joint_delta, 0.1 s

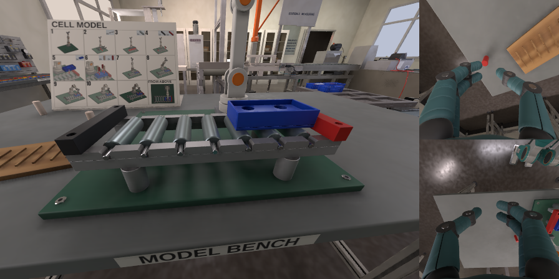R joints 95 129 -56 132 120 -89 -69, 301 -397 192, 0 0 -100, -16 99 0, 26, tips 0 -22 146, 12 21 147, -12 21 146. L joints 102 131 -95 108 -77 73 -114, 308 594 82, 2 5 -100, -36 -93 -5, 24, tips 0 21 145, 12 -20 147, -12 -20 147. Torso joints 399. Base. Head 3 30. Camera 188 5 139, 87 5 -50, 6 -100 0

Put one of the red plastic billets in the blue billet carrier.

R500500499500499501500499t500500500i500500500m500500500 L493494488484498485500501t500500500i500500500m500500500 E500499
